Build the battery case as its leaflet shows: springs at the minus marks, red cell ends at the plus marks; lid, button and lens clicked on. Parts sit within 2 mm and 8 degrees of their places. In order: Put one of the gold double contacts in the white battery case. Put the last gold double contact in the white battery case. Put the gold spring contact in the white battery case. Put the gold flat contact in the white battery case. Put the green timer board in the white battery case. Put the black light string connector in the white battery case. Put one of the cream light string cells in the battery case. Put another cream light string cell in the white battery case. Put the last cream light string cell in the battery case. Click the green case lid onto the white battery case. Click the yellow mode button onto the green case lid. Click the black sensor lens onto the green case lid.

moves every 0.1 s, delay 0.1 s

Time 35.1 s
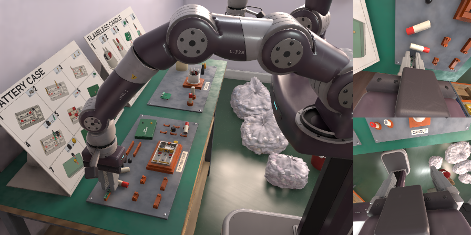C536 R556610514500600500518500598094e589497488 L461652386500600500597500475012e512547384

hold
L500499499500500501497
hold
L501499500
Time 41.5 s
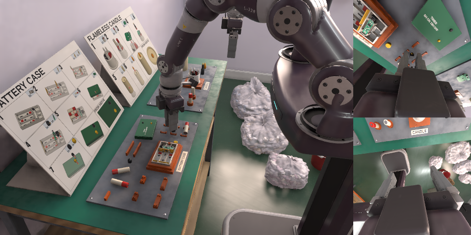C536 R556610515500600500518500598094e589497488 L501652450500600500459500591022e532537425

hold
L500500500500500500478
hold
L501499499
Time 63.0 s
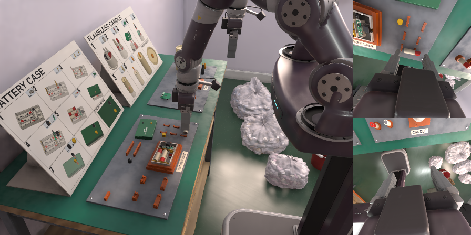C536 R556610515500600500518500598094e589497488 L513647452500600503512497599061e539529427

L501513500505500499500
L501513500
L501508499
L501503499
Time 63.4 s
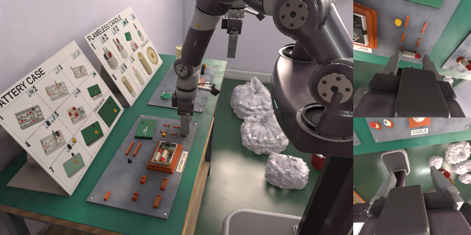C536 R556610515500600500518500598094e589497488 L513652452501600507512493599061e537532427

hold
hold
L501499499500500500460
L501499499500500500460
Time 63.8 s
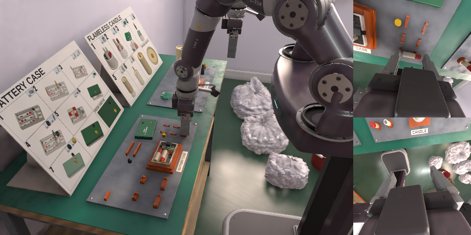C536 R556610515500600500518500598094e589497488 L513652452501600507512493599060e537533427

L501499499500500500460
L501499499501500500490
L500496498501500500490
L500490498500500500490
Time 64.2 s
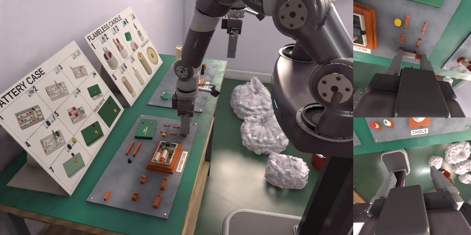C536 R556610515500600500518500598094e589497488 L513652452501600508512492599048e537533427

L500482495500500500490
L499476491500501500490
L493476479501502500500
L487482463501504500500
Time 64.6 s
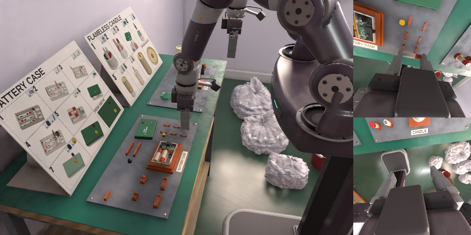C536 R556610515500600500518500598094e589497488 L512643448501600509513491599048e538525421

L484490452501505500500
L483496448500505500500
L484499450500504500500
L485500455500504500500
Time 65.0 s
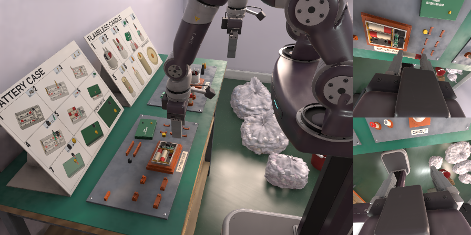C536 R556610515500600500518500598094e589497488 L506641430502599510519490598048e535522411

L487500461500504500500
L489501467
L492504475500501500500
L495507484
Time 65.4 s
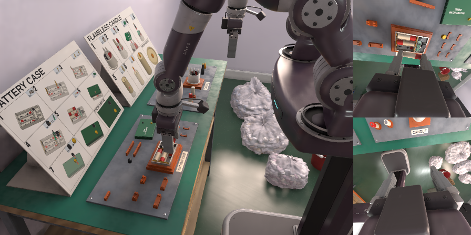C536 R556610515500600500518500598094e589497488 L501641415503599511523489597048e531522400

L497508492
L499507497
L501505499
hold
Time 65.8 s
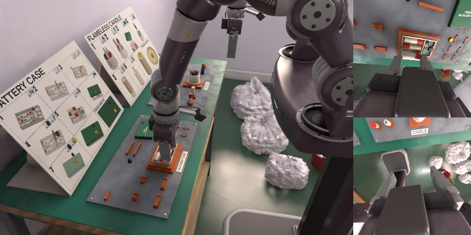C536 R556610515500600500518500598094e589497488 L499644412503599511524489596048e528525398

hold
hold
L500500500
L499502501500501501500
L500504502
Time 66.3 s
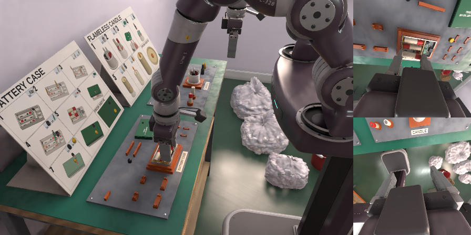C536 R556610515500600500518500598094e589497488 L499645412503599511524489596048e528526398

L501505501
L501504499
L500502498
L500502498498500500500
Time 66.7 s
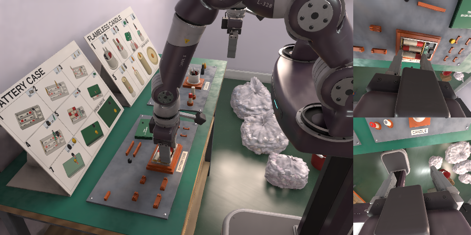C536 R556610515500600500518500598094e589497488 L499647413502599511525489596048e527527398

L501502498495500501500
L501502499493500502500
L501501499493500502500
L500500499494500502500
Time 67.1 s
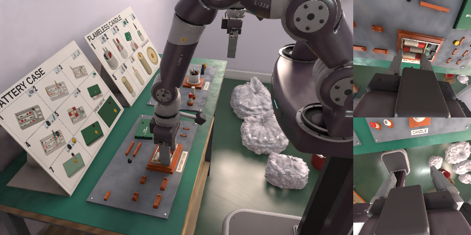C536 R556610515500600500518500598094e589497488 L499648412501600504525496597048e527528401

hold
hold
hold
L501499499500500500514
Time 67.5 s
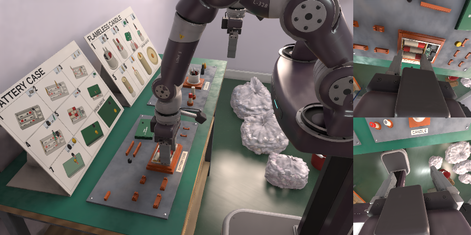C536 R556610515500600500518500598094e589497488 L499648412500600500525500597048e527528403

L501500499500500500507
hold
hold
L501497500
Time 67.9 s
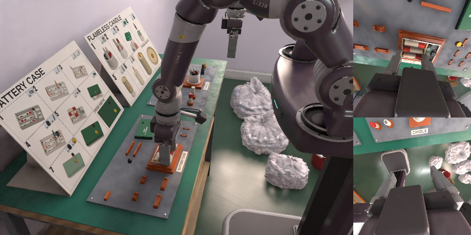C536 R556610515500600500518500598094e589497488 L499648412500600500525500597055e527528403

L501494500
L499491504500502500511
L496488511500506500500
L491489521500517500500
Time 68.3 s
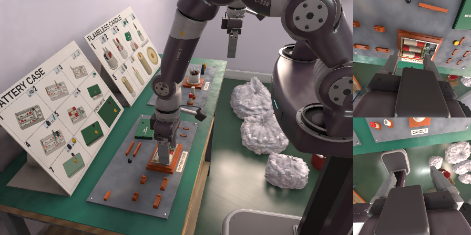C536 R556610515500600500518500598094e589497488 L499646413500600500527500596066e528526403

L485493530500531500500
L482498536500541500500
L480499538500545500500
L481499538500546500500
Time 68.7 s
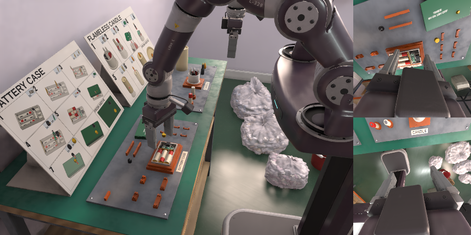C536 R556610515500600500518500598094e589497488 L492644426500600499567500574066e528528409

L482499538501546500500
L482500537501544500500
L482500537501542501500
L484501532501534501500
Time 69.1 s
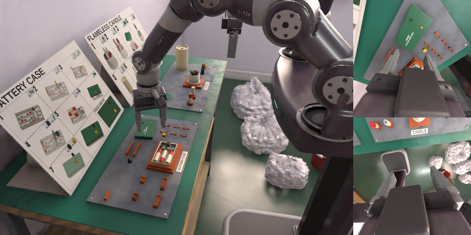C536 R556610515500600500518500598094e589497488 L484644442501600499598500518066e526536417

L487502525501521501500
L492505516501510501500
L497507507
L499506501
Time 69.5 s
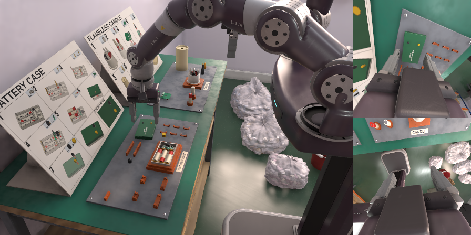C536 R556610515500600500518500598094e589497488 L479646452500600500599500490066e524545423

L500503499500500500500
hold
hold
hold
L502505499
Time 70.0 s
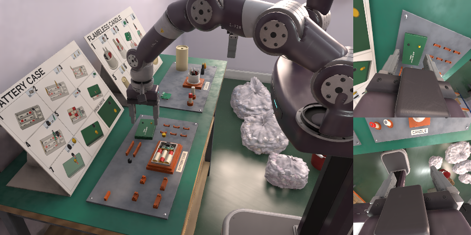C536 R556610515500600500518500598094e589497488 L479647452500600500599500489066e524546423

L503511499
L503514499
L501513499
L501510499
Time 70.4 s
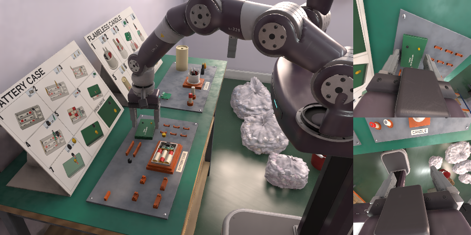C536 R556610515500600500518500598094e589497488 L479652452500600500599500490066e524548423

L501505499
L501502499
L501500499501499500460
L501499499501499500460
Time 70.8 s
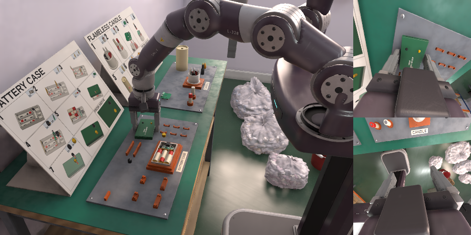C536 R556610515500600500518500598094e589497488 L479654452500600500599500490066e523550424

L501499499500500500460
L501499499500500500490
L501498499500500500490
L500493499500500501490
L501486499
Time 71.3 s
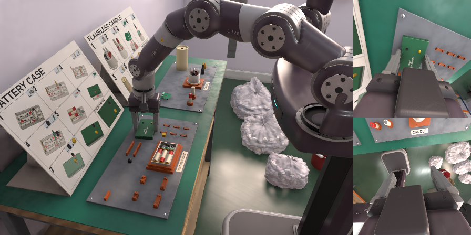C536 R556610515500600500518500598094e589497488 L479654452500600500600500490058e523550424

L503476496500501500500
L507470489500503499500
L515474472500505499500
L524482456500506500500
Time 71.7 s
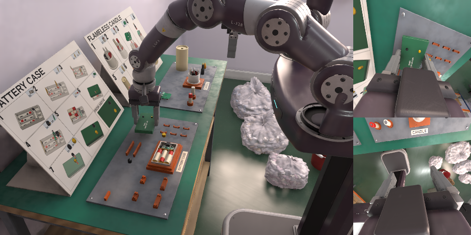C536 R556610515500600500518500598094e589497488 L480646450499600500599501488058e525542422

L527491449500506500500
L526496451499506499500
L523500457499505499500
L520501465499504499500
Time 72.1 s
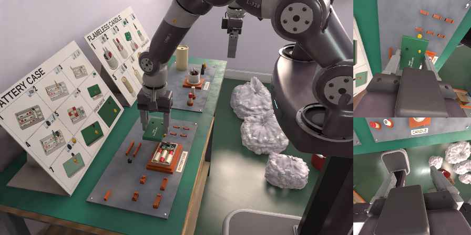C536 R556610514500600500518500598094e589497488 L491641430499600501598501479058e529527410

L515505474499503500500
L509507483
L505508491
L502507497
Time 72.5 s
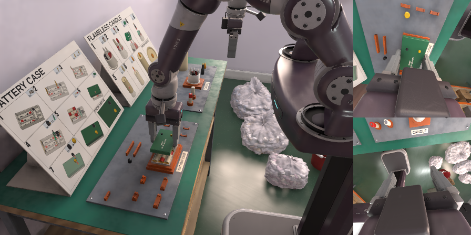C536 R556610515500600500518500598094e589497488 L496643421499600500597501476058e530526407

L501504499
hold
hold
hold
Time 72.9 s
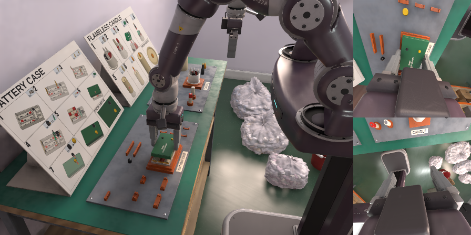C536 R556610515500600500518500598094e589497488 L497645420499600500597501476058e529527407

L500499498
L499500496
L499500495
L500500495
L500500495
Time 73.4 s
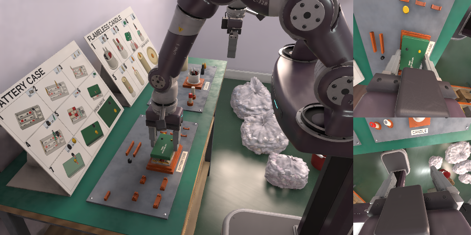C536 R556610515500600500518500598094e589497488 L496645419499600500597501476058e529527406

L500500495
L500501497
L501503498
L501504499
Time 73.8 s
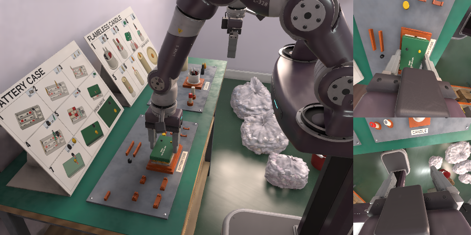C536 R556610515500600500518500598094e589497488 L496646417499600500597501476058e528527405

L501504499
L501504500
L501504500
L501504500
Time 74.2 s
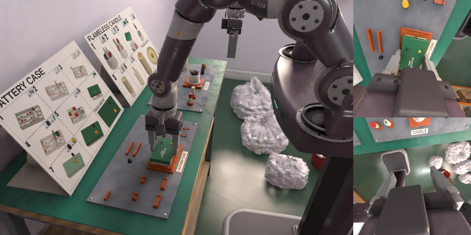C536 R556610515500600500518500598094e589497488 L496648417499600500597501476058e527529405

L501504499
L501504499
L501506499500500500500
hold
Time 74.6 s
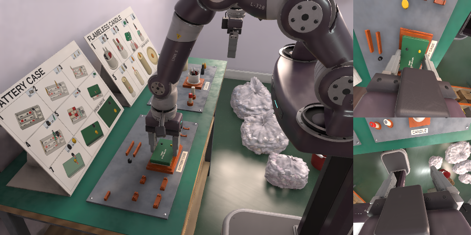C536 R557610515500600500518500598094e589497488 L496649417499600500597501476058e527530406

hold
L501502500
L501500500500500500515
L501500500500500500512
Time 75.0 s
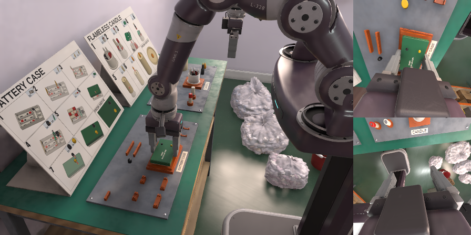C536 R557610515500600500518500598094e589497488 L496649417500600500597500476058e527530406

hold
L501498499
L501497499
L501491499
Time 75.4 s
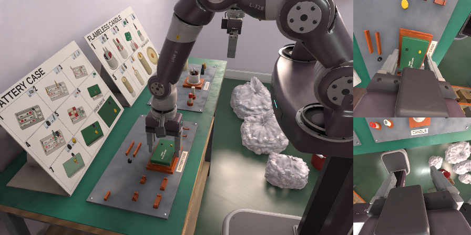C536 R556610515500600500518500598094e589497488 L496649417500600500597500476070e527530406

L500485502500500500460
L500485513500500500460
L499489526500500500482
L499494536
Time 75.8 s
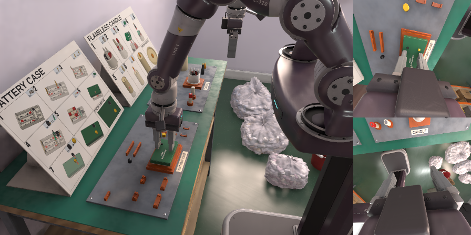C536 R556610514500600500518500598094e589497488 L496645419500600500597500476030e529527406

L499498540
L499500537
L499501532
L499503524
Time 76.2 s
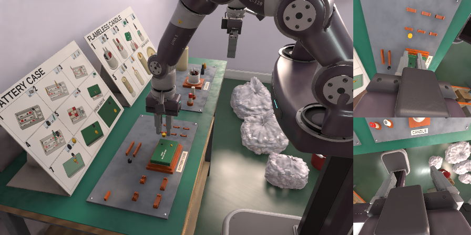C536 R556610515500600500518500598094e589497488 L495643435500600499597500476022e530529415

L499505517
L500506508
L500506501
hold
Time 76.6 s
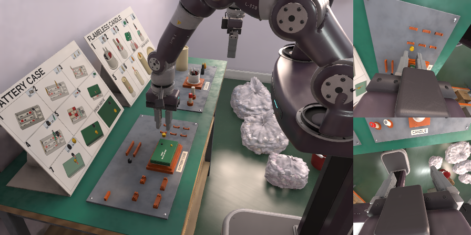C536 R556610515500600500518500598094e589497488 L494646443500600499597500476022e530533420

hold
hold
L501507499
L501514499
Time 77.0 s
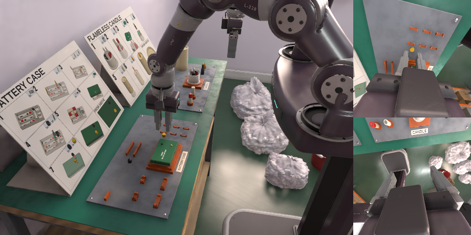C536 R556610515500600500518500598094e589497488 L494646442500600500597500476022e530534420

L501516500
L500514500
L501510500
L501506499
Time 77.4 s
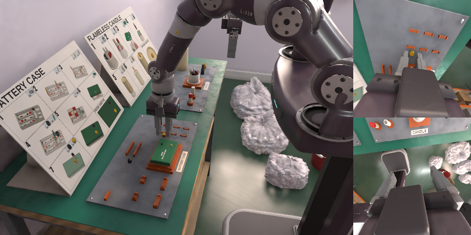C536 R556610515500600500518500598094e589497488 L494653443500600500597500476022e528538421

hold
L500500499
hold
L500499500500500500478
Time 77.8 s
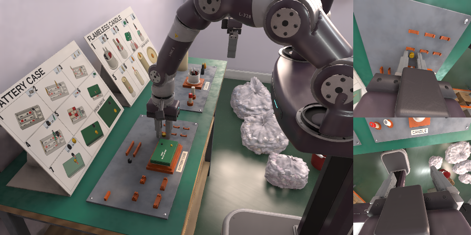C536 R556610515500600500518500598094e589497488 L494654443500600500597500476022e528540421

hold
hold
hold
L501496499
L501490498
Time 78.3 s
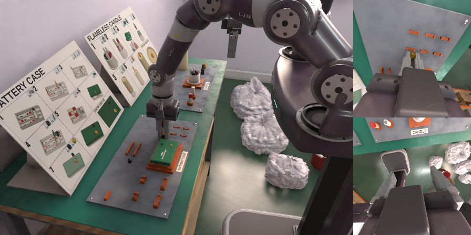C536 R556610515500600500518500598094e589497488 L494654443500600500597500476012e528540421

L501482498
L501475497
L504472490
L507474478
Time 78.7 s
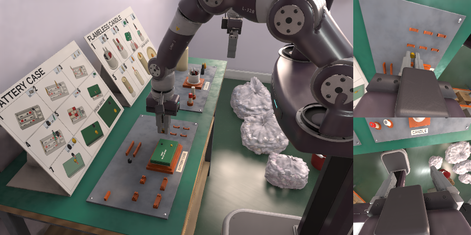C536 R556610515500600500518500598094e589497488 L494646442500600500597500476012e531532419

L510482468
L511491464
L511498464
L509501468
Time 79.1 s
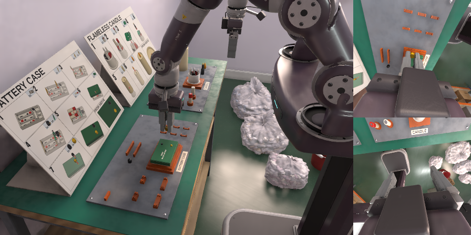C536 R556610515500600500518500598094e589497488 L498640431500600500597500476012e533525412

L508504476
L505506486
L503508493
L502507497
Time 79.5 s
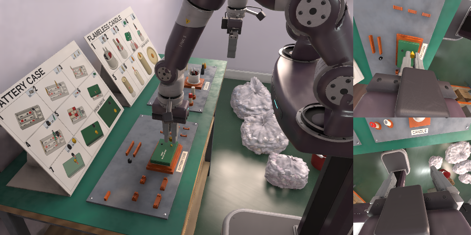C536 R556610515500600500518500598094e589497488 L501642421500600500597500476012e532524407

L501504499
L501501499
hold
hold
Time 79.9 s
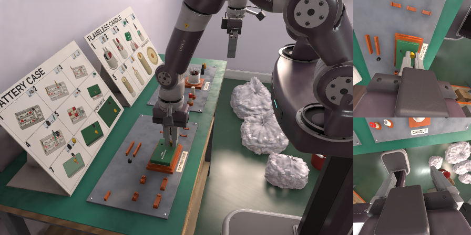C536 R556610515500600500518500598094e589497488 L501644421500600500597500476012e531525407

hold
L500500500
L499501501
L499501502
L500502501
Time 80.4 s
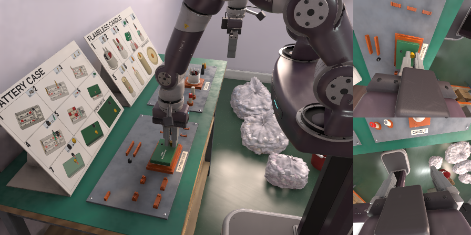C536 R556610515500600500518500598094e589497488 L501645421500600500597500476012e531526408

L501503499
L501504499
L501503500
L500503500
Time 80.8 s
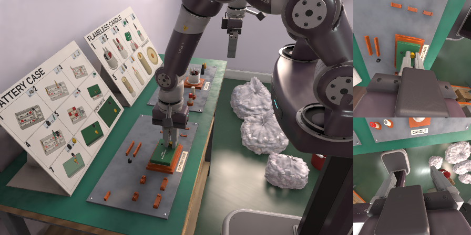C536 R556610515500600500518500598094e589497488 L501646421500600500597500476012e530527408

L500503500
hold
hold
hold
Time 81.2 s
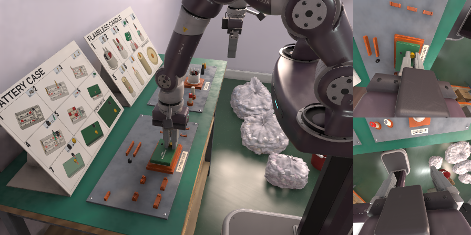C536 R557610514500600500518500598094e589497488 L501646421500600500597500476012e530527408

L500501501501500500515
L500500501501500500507
L500494501
L498486499500500501503
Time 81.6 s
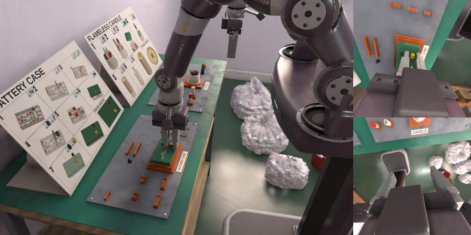C536 R556610515500600500518500598094e589497488 L501647421501600500597500476019e530527408

L486486495
L471492491
L456497488
L450499487
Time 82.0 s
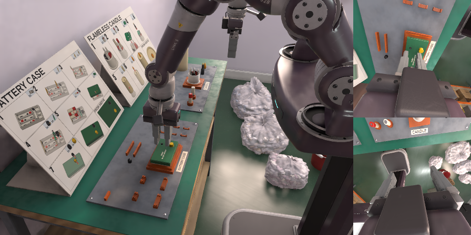C536 R557610515500600500518500598094e589497488 L492642419500600500597500476022e529526406

L453501487
L460502488
L470504491
L480507494
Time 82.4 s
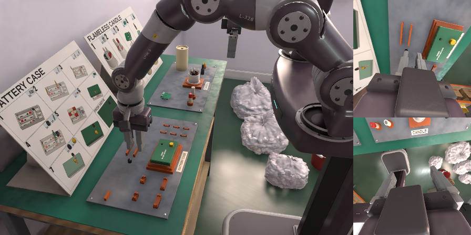C536 R556610515500600500518500598094e589497488 L472643414500600500597500476022e519536401

L490508496
L496508498
hold
hold
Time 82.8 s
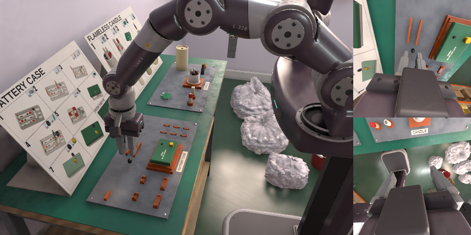C536 R556610515500600500518500598094e589497488 L469646413500600500597500476022e518540400

L501499499
hold
L501501499
L502506499
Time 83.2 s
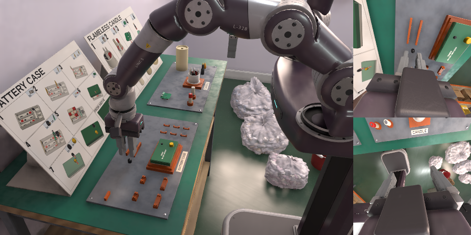C536 R556610515500600500518500598094e589497488 L469646413500600500597500476022e518540400

L504512498
L503515498
L502514499
L501511499
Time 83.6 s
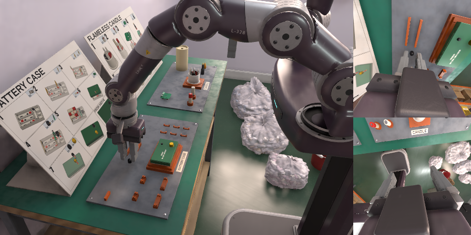C536 R556610515500600500518500598094e589497488 L470652412500600500597500476022e517543401

L501507500
hold
hold
hold
